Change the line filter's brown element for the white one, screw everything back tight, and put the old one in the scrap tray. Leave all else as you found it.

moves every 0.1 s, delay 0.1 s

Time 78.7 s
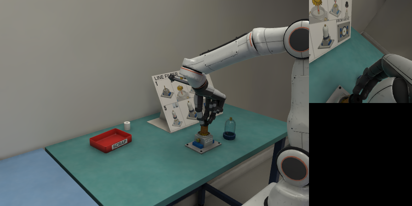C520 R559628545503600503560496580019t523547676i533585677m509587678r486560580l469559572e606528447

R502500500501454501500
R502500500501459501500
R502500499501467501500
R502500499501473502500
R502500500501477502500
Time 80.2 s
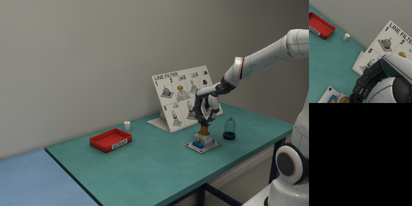C520 R559628545498600504431496573018t522548675i533586677m508588678r485560580l469559572e617528430

R500499501500475500500
R500499501500471501500
R500499501499467501500
R499499501499462500500
R499499501499458500500
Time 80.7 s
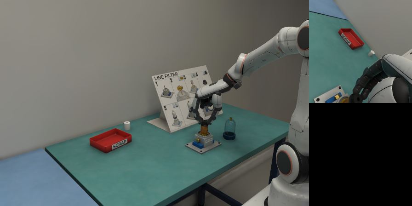C520 R559628545497600504404496526018t522548675i533586677m508588678r485560580l469559572e613528443

R499499501498455500500
R499499501498454499500
R499499500498459499500
R499499500498469499500
R499499500498484499500
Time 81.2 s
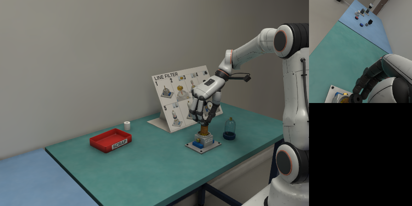C520 R559628546496600501414497450018t522547676i533586677m508588678r485560580l469559572e608533468

R499499499
hold
hold
R499499499500503500500t500512497i499495499m500492497
R499499499500504500500t500502500i500499500m500499500
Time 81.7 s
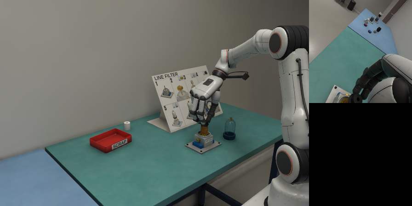C520 R559628546497600499418497443018t522547676i533586677m508588677r485560580l469559572e606535473

R500499498500505500500t500499500i500501500m500501500
R500500499500507500500t500499500i500502500m500502500
R500500499500519500500t500499499i500503500m500503500
R501500499500531500500t501499499i500503500m500504500
R501498498500540501500t501494500i500506500m500506500r500499502l501498503
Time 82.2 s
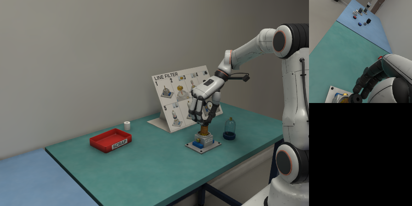C520 R559629546497600499407497463024t521544676i534589677m508590678r485560580l469559572e608533469

R501498498501545501500t501493500i500506500m500506500r500499505l500498505
R501498498502545501500t500494501i500505501m501504500r501496507l501497508
R501498498502542501500r500498508l501498507
R501498498502537501500r500500506l500500504
R501499498502532500500r500501505l500500502
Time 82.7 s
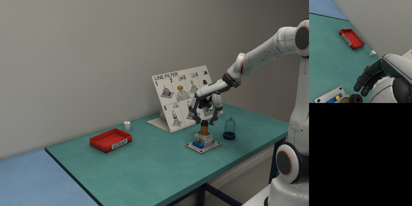C520 R559628546497600501408497539038t522536676i534596678m509596678r486557588l469556581e613528445

R501499499502529500500t500501500r500500503l501500503
R501499499501525500500r500500503l501499503
R500498499501521500500r500499502
R500498499501519500500
R500499499501517499500
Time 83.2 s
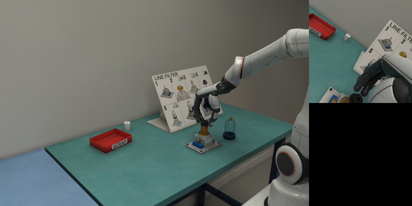C520 R559628545497600503436496577038t522537676i534596678m509596678r486557594l470555584e616528431

R500499500501516499500
R500500500501515500500
R500499500501514500500
R500499500501514499500
R500500500500515499500
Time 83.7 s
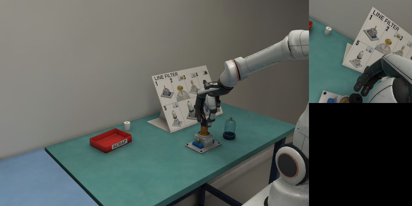C520 R559628545498600504461495592038t522537676i534596678m509596678r486557594l470555584e619529427

R500500499500517500500
R500500499500519500500
R500500499500522499500
R500500500500526499500
R500499501500534499500
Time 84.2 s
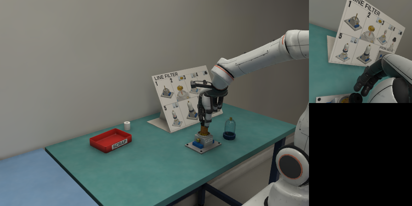C520 R559628545499600504497496600038t522537676i534596678m509596678r486557594l470555584e621528429

R500499501499542499500
R499500500499546499500
R499501500499547499500
R499501500499548499500
R499501500498550499500
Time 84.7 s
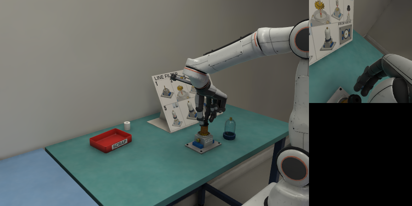C520 R559627545501600505570496571038t522537676i534596678m509596678r486557594l470555584e609528444

R499501499497553500500
R499502499497554500500
R499502500497554500500
R499501500498554501500
R500501500498554501500
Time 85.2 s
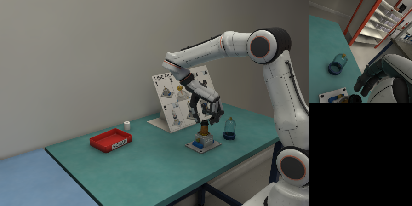C520 R559627545503600502598497479038t522537676i534596678m509596678r486557594l470555584e589536468

R500501500498555501500
R500501500498553502500
R501500500498553503500
R501499500498550503500
R501499500499545502500
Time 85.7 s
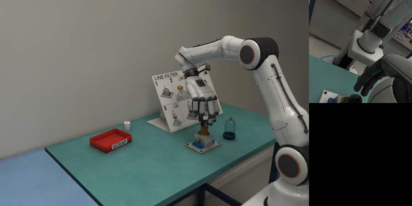C520 R559628546502600499535498406038t522537676i534596678m509596678r486557594l470555584e588545485

R501499499499540502500
R500498499500535503500
R500498500500524503500
R500498499500510503500
R500499499
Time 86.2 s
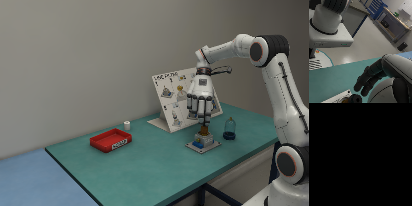C520 R559628546500600497475497403038t522537676i534596678m509596678r486557594l470555584e596543486

hold
Ri500499500
Rt500506500i500493500m500494500
R501499499501498500500t500512500i500488500m500489500
R501499499501497500500i500494500m500489500
R500499499500497500500t500504500i500494500m500495500
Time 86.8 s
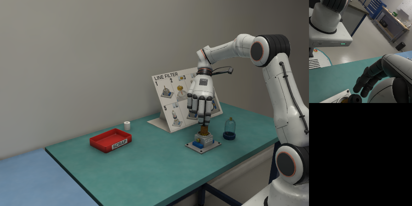C520 R559628546499600498476498403026t522542677i534589678m509591678r486557594l470555584e597543486

R500499499500494500500i500498499m500499499
R500500499500488500500t500511496i499493498m499495497r500501498l501500498
R500500499500477500500t501521493i498490496m499491496r500500496l501501496
R500500499500465499500t501525491i498488496m499490496r500500496
R499499498500456499500t501524492i498488496r500500496l501501496
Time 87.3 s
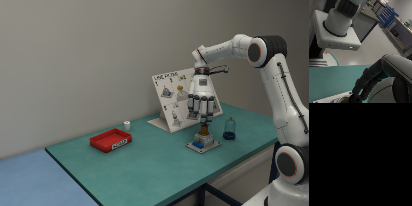C520 R559628546499600498497498400018t522546676i534585678m508585677r486557592l470556582e594544487

R499499498500451499500r500500496l501501497
R499499497501447498500r500500496l501501497
R500499497501445498500r500501496l500501497
R501499497501444498500r500501496l500501497
R501499498501444498500
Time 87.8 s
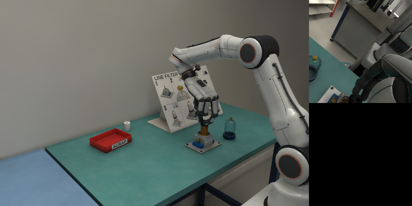C520 R559628546501600499578499438016t523546676i534585678m508584676r486557586l470557577e586542480

R501499498501444498500t500523492r499501496l500501497
R502499498501444499500
R502499498501445499500
R503499498502445499500r500502499l500501499
R503499499502448500500
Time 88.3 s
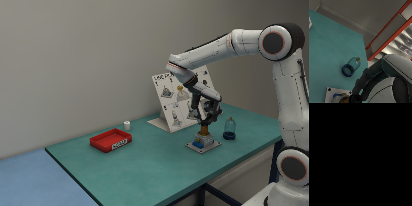C520 R558628545502600501593497537016t522547676i534585678m508583676r486558581l469559573e596531457

R503499499501450500500
R503499499501453500500i497488496r499502499
R503499499501453501500
R503499500502458501500
R502500500502465501500
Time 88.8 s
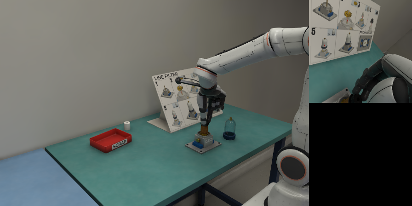C520 R559628545501600503526497597016t522547676i534585678m508583676r485561580l469560572e616528436

R502500500501471501500
R502499500501477501500
R502500500501480501500
R502500500501482501500
R501500500500483501500t499522493i498486495
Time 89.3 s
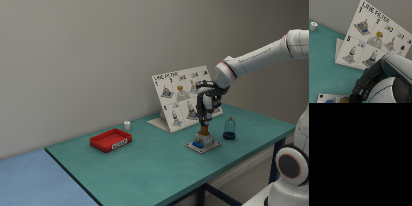C520 R559628545500600504473496596016t522547676i534585678m508584676r485561580l469560572e620529427

R501500500500485501500
R501500501500485501500
R501500501500485500500
R501500501500484500500
R501500500500482501500
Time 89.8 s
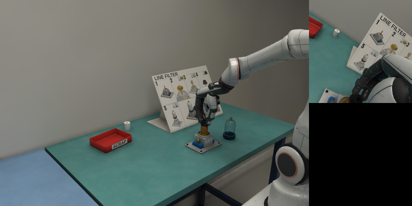C520 R559628545499600504446496584016t520547676i534584678m508584677r485561580l469560572e618528428

R501500501500481501500
R500500501500478501500
R500499501500476500500t503522493
R500499501500472500500
R500500501499468501500
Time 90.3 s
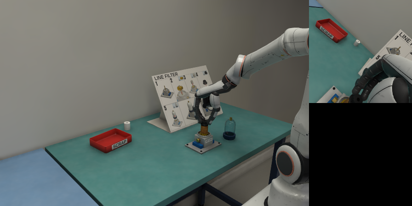C520 R559628545498600504418496557016t520547676i534584678m508584677r485561580l469560572e615528435

R500500501499463501500
R500500501499459500500
R500498501499455500500
R499496501498453500500
R499495501498458499500
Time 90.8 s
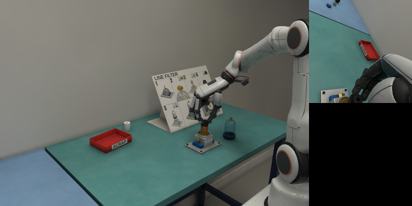C520 R559627546496600503401497489016t520547676i534584678m508584677r485561580l469560572e611529457

R500496501498467499500
R500498500498481499500
hold
hold
R498491497499510500500t504522493
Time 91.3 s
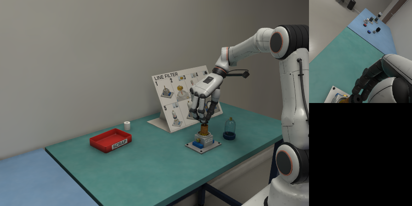C520 R559626546497600500418497443016t520547676i534584678m508584677r485561580l469560572e607534472

R493483494499521500500
R482487487500529500500
R471498482500533501500
R466504479501535501500
R466505479501535501500
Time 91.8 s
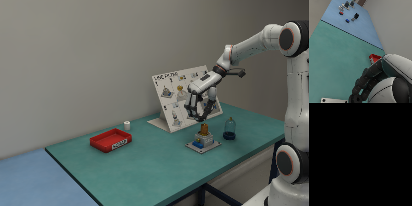C520 R551622542497600499402497478016t521547676i535584678m508584677r485561580l469560572e609530458

R469505481502532502500
R473506483502529502500
R478507486502527501500
R481509488502524501500
R484510490501521502500
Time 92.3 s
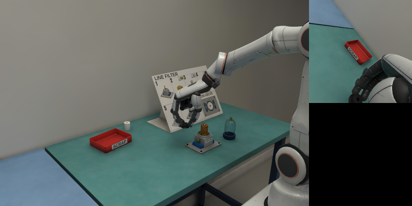C520 R535626533498600501407498535016t521547676i535584678m508584676r485561580l469560572e614528439

R488510492501519502500
R491509494502517501500t504522493i496486495m501492497
R493509495502515500500
R495510496501513500500
R496510498501512501500
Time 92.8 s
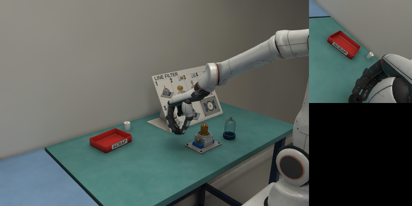C520 R529632529498600503424496565016t522547676i534585678m509584677r485561580l469560572e617528435

R497511498501512501500
R498511498500511500500
R499512499500511500500
R500513500500512500500
R500514500500512500500
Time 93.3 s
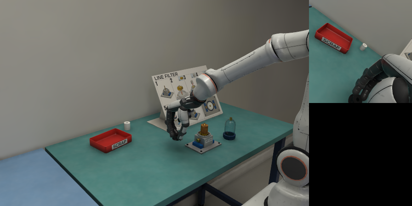C520 R527638528497600504440496580016t522547676i533585678m509584677r485561580l469560572e616528436

R500515500500513500500
R500517500501515500500
R500518500501515500500
R500518500501513500500
R501517500500510500500
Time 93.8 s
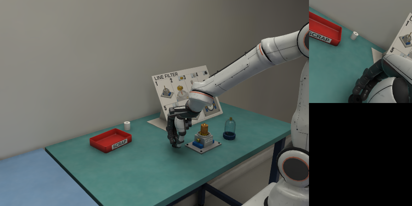C520 R527647528498600504462496593016t522547676i533585678m509584677r485561580l469560572e611528441

R501514500500505500500
R501511500
hold
Rt501523493m500493497
R501499500
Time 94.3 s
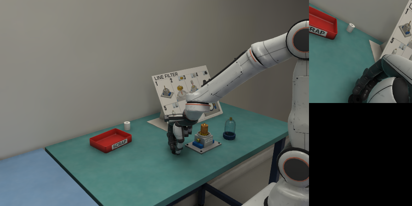C520 R527654528498600504471496596016t522547676i533585678m509584677r485561580l469560572e607528445

hold
Rt501517495i498489497m500494498
Rt501506498i499496499m500498499
R501499500500498500500t500499500i500501500m500501500
R501498500500497500500t500499500
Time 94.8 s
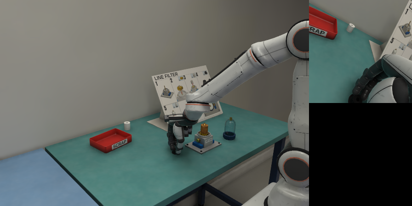C520 R527654528498600504471495596017t522547676i534585678m509584677r485561580l469560572e607528445

R501498500500497500500t500498500i500502500m500502500
R500499500500497500500t500498500i500502500m500502500
R500497500500499500500t500495500i500506500m500506500r500499502l500499502
R501487500500507501500t500489500i500511500m500512501r500500505l500500504
R501474500500516502500t500485500i500516500m500516501r500499506l500498505
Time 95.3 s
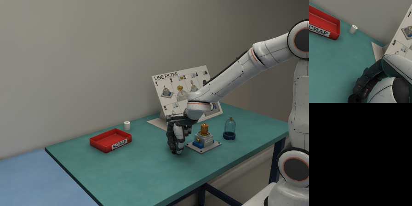C520 R527653528499600504467496594025t521542676i534589678m509588677r485561580l469560573e608528444

R503461499498525508500t500488500i500513500m500514501r501495506l502497508
R505452498497532514500m500508500r501496506l502496505
R511449498499538519500r500499506l501499503
R517452499502541520500r499501505l500500503
R527464501505540519500r500500503
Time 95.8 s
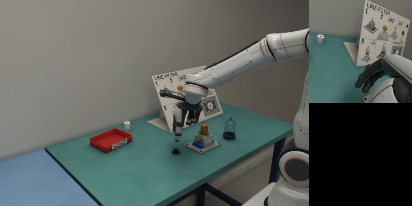C520 R528632528481598507516496599057t521527677i534606678m509606678r486557590l470556581e617528437

R536477504508539517500r500500502
R544490506510538515500l501499501
R548498508512538513500
R548507511513537511500
R542515514513533508500
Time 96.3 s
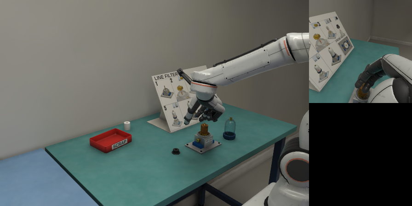C520 R547620532467584543579499562058t521527677i534606678m509606678r486557593l470555584e626529431

R526526518510523504500
R510533520506513501500
R501531518502505500500
R499523512
R499512506
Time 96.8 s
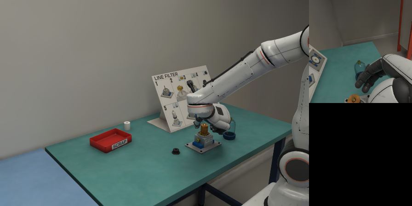C520 R559633542479574564595501531058t521527677i534606678m509606678r486557594l470555584e612528441

hold
hold
hold
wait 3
R501500501
hold
